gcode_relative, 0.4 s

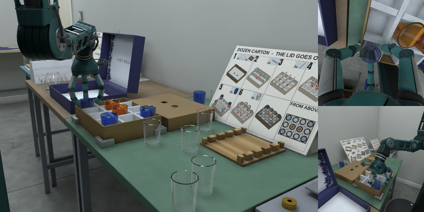R 333 232 89, 0 0 -100, -46 -89 0, 58, tips 0 -38 152, 32 18 152, -32 19 152. Base. Camera -220 -672 363, 69 67 -28, 70 -71 0

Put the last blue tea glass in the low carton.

G91 G1 X0.7 Y-0.7 Z27.2 A0.0 B0.0 C0.0 S57.6
